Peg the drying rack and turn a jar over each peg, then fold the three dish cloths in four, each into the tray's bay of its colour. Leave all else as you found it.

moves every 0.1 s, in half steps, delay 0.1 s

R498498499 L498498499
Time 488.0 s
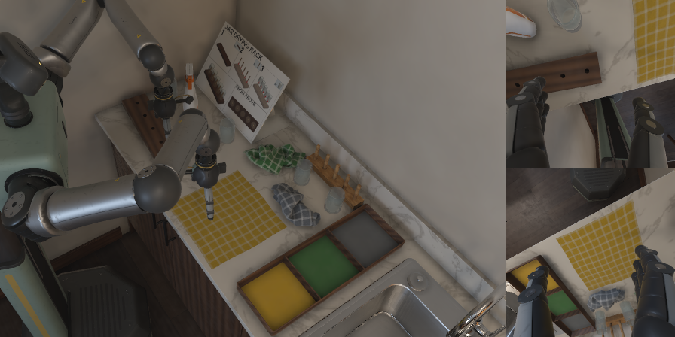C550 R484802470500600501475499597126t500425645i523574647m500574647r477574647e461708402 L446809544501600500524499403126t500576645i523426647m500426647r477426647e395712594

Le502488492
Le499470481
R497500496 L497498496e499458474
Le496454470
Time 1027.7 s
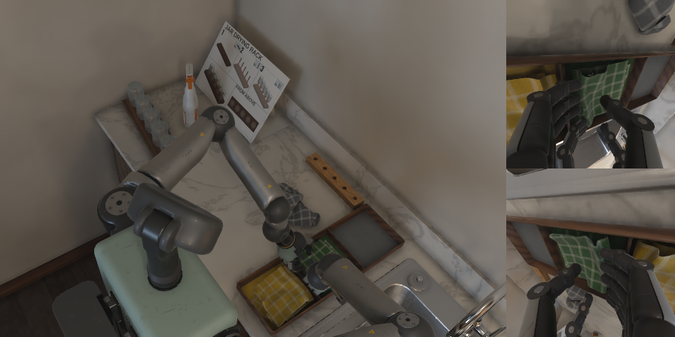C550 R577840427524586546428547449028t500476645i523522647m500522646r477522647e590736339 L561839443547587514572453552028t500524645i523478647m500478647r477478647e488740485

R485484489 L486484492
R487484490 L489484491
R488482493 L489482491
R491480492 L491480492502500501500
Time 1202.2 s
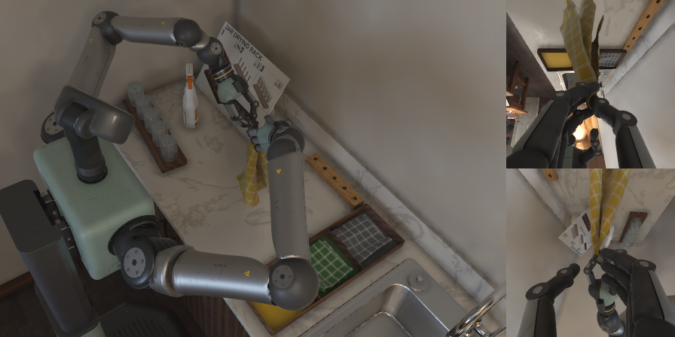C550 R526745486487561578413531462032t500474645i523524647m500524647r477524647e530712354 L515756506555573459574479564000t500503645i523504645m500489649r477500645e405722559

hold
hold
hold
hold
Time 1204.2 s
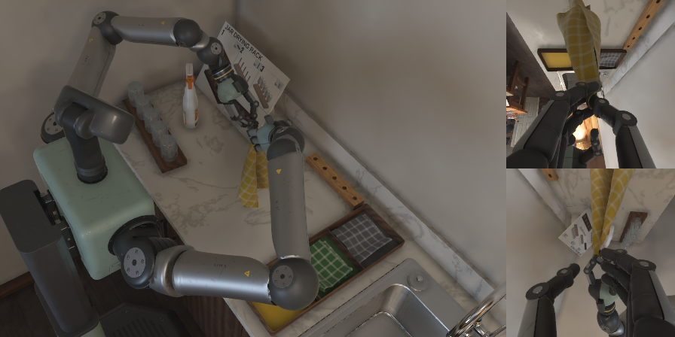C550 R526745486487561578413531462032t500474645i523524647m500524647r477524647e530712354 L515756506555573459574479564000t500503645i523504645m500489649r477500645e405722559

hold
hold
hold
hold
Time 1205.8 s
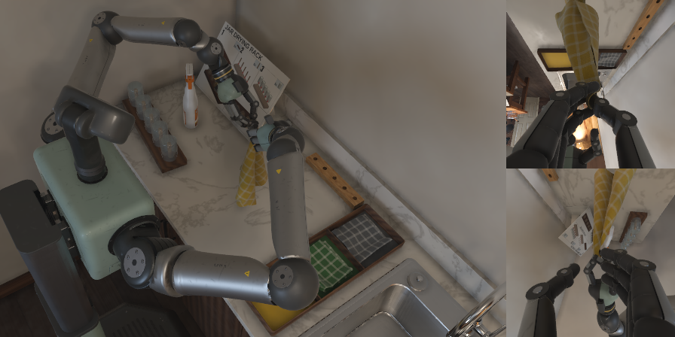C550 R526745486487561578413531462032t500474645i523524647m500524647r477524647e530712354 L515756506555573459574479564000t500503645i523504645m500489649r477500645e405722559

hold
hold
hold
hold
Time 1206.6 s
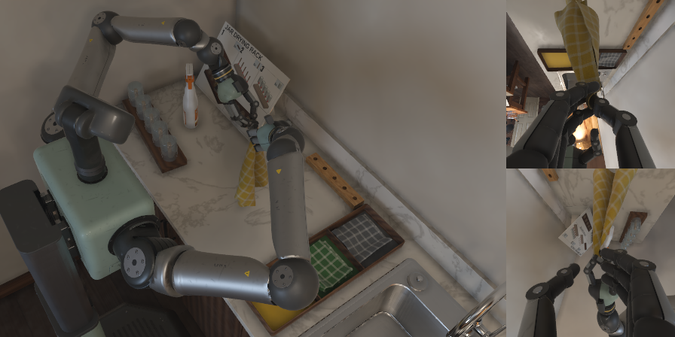C550 R526745486487561578413531462032t500474645i523524647m500524647r477524647e530712354 L515756506555573459574479564000t500503645i523504645m500489649r477500645e405722559

hold
hold
hold
R500500496502498501500t500498500i500502500m500502500r500503500 L497496498507504499500
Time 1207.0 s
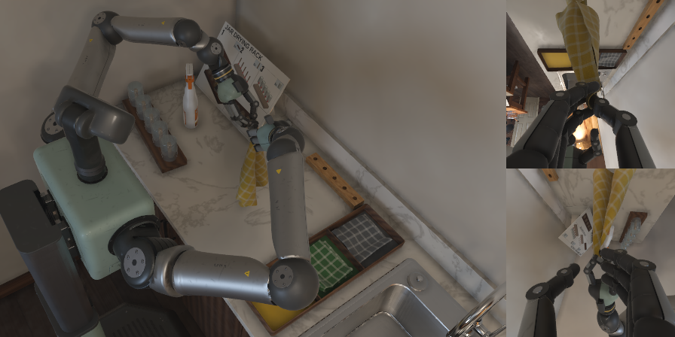C550 R526745486487561578413531462032t500474645i523524647m500524647r477524647e530712354 L515756506555573459574479564000t500503645i523504645m500489649r477500645e405722559

R502504492 L497492498513510501500
R504508489503496504500i500502500r500502500 L497488496522516501500
R505510487503494506500 L496486495528520500500
R508510486503494506500 L496486495530522501500
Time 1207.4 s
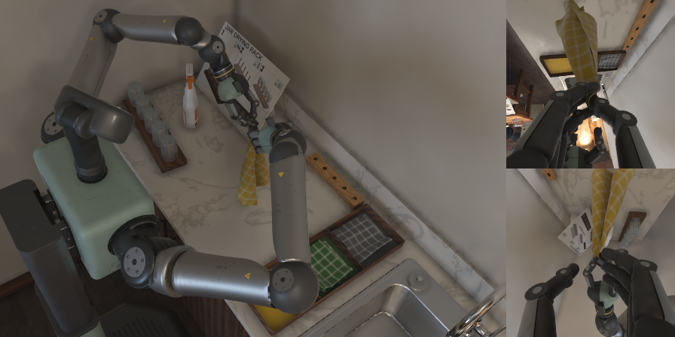C550 R527746485485560579413530460035t500473645i523525647m500526647r477526647e530714352 L514754506552577463578474556000t500503645i523504645m500489649r477500645e408718557

R508510486503494506500 L495486497530522501500
R507510488503492506500 L494486499530522501500
R506510490503492506500 L494486499530522501500
R505510487503494506500 L494488499528524500500
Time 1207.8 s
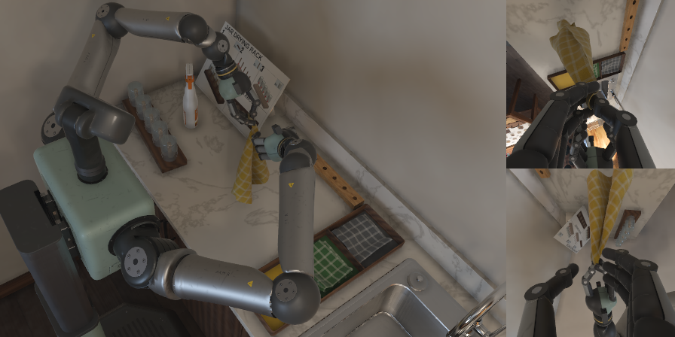C550 R529749482478557579414526457036t500472645i523526647m500526647r477526647e531719349 L514752505546584473586464535000t500503645i523504645m500489649r477500645e412709551

R505510487503494506500 L495490497526526499500
R507510488503494506500e501510494 L495492497524526498500
R506512490503494506500 L495492497523528499500
R506510490504494505500 L497492498523528499500e500460468
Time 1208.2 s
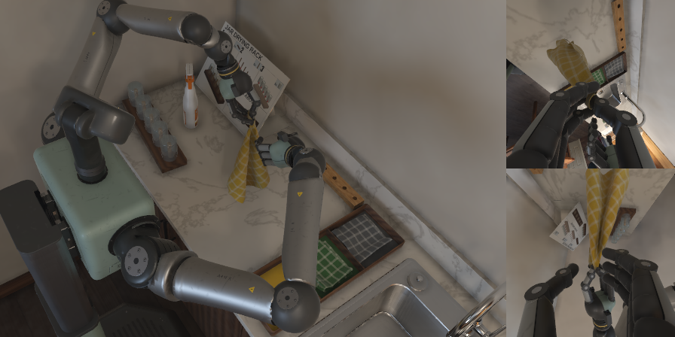C550 R531751479471554579415523453036t500472645i523526647m500526647r477526647e531722347 L513750505543589482590459510000t500503645i523504645m500489649r477500645e414702546

R507512488503492506500 L497494498524528498500e494458467
R506510490503492506500 L493492496523528497500
R505512491503494506500 L494492499522528498500
R504514493503492506500 L496492500523530499500
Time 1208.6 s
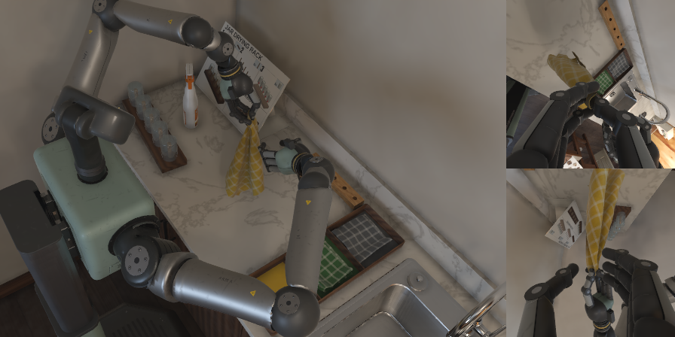C550 R533754477465550579416521449036t500472645i523526647m500526647r477526647e532726346 L513749504540591489589458483000t500503645i523504645m500488649r477500645e414695540

R503512495503492506500 L496494500523528499500
R502512497502492508500 L495494497523528497500
R499512497501492507500 L493492496523528497500
R498514499502494505500 L492494498522530498500
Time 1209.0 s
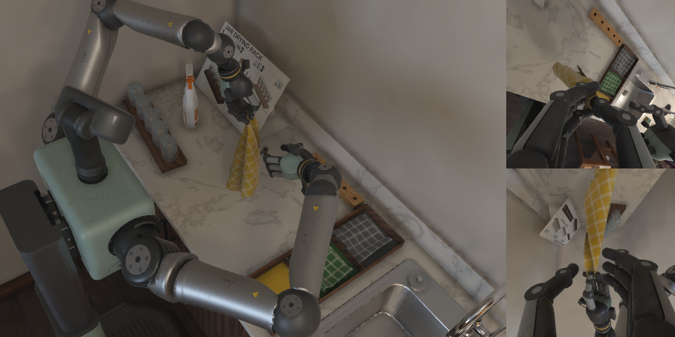C550 R534757475457546578418517445036t500472645i523526647m500526647r477526647e533729346 L512748504539592496582463457000t500503645i523504645m500488649r477500645e414691536

R499512502503494506500 L494494499521530500500
R498514503502492508500 L494496499520532502500
R497514505501492507500 L494496499518532501500
R496514507501492507500 L496498500515534502500e498488487
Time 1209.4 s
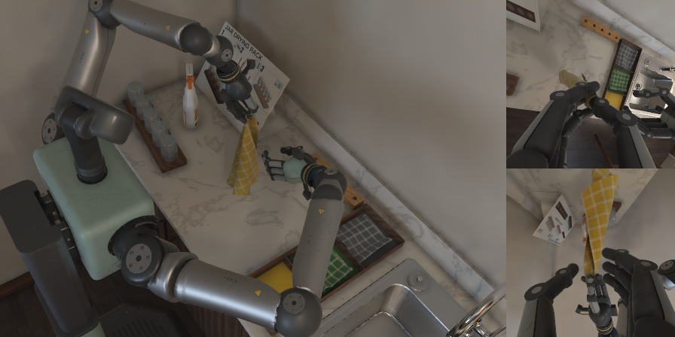C550 R535760476451543576421514441036t500472645i523526647m500526647r477526647e534731348 L512747504539592502569472434000t500503645i523504645m500488649r477500645e414687532

R495512509502492505500 L494500499515532502500
R493514508502492505500 L494498499515532502500
R493514508502492508500 L494498499517534503500
R496514507502492508500 L494498499517534503500
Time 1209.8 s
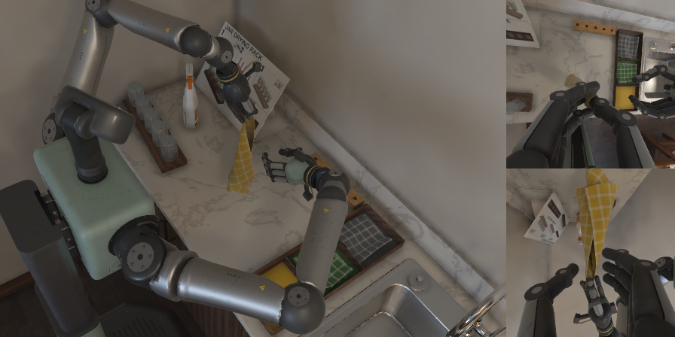C550 R534764477444540573424510436036t500472645i523526647m500526647r477526647e536732351 L511747504538592504551482416000t500503645i523504645m500488649r477500645e413685530

R496514507501492507500 L494498499515532502500
R495512509502494505500 L494498499514532503500
R492512509502494505500 L494498499514534503500
R495512509502492505500 L494498499515534502500
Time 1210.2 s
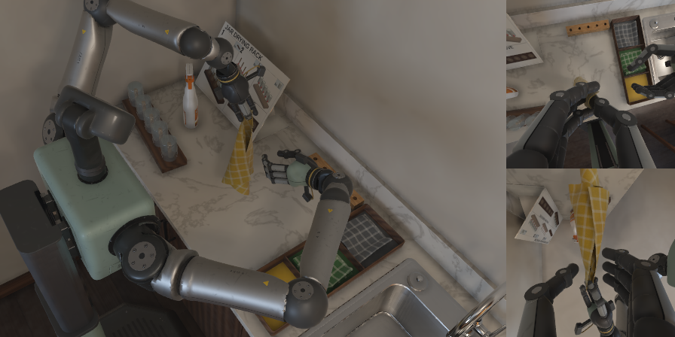C550 R534767479438536570427507432036t500472645i523526647m500526647r477526647e538734355 L511747503537593505528494404000t500503645i523504645m500488649r477501645e413683527

R495514509501492507500 L496498500515534502500
R495512509502492508500 L496500500512534502500
R493512508501492507500 L496500500512532502500
R493514508502492505500 L496498500513530501500
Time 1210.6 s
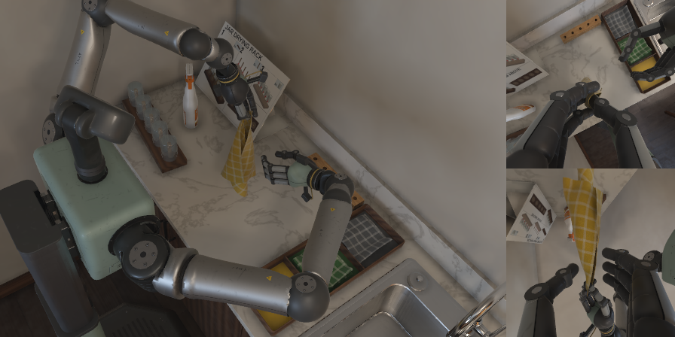C550 R533770480432531566431504428036t500472645i523526647m500526647r477526647e540737359 L511747503537593506502505400000t500503645i523504645m500488650r477501645e412682526

R494510506502494505500 L496498500511528501500
R497510505502496505500 L493498501509526500500
R494508506501496503500 L495498502509522500500
R495506504501496503500 L496498500506516501500
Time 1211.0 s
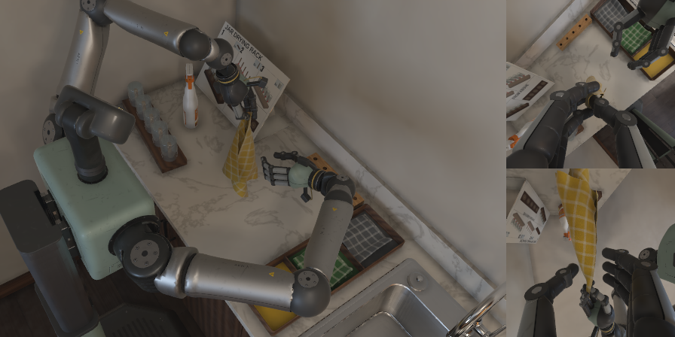C550 R533774482427527563435501424036t500472645i523526647m500526647r477526647e542740364 L510747503538593506478515404000t500503645i523504645m500488650r477501645e411681525

R496504503501496503500 L497498498504514500500
R496502503 L497498501504510500500
R496502503499498502500 L497498501503508499500
L496498500
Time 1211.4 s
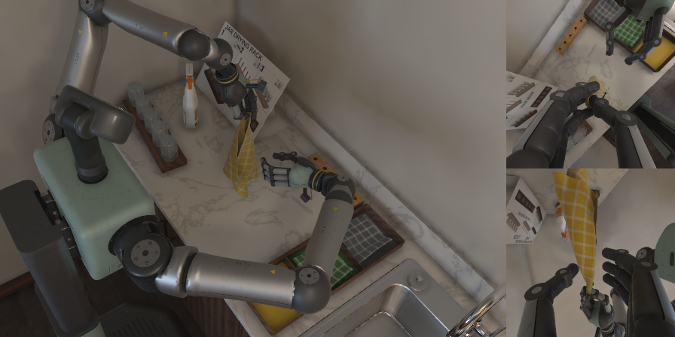C550 R533775482425526561437501423036t500472645i523526647m500526647r477526647e542741365 L510747503537593506470518406000t500503645i523504645m500488650r477501645e411681525

L496498500500500500500
hold
hold
hold
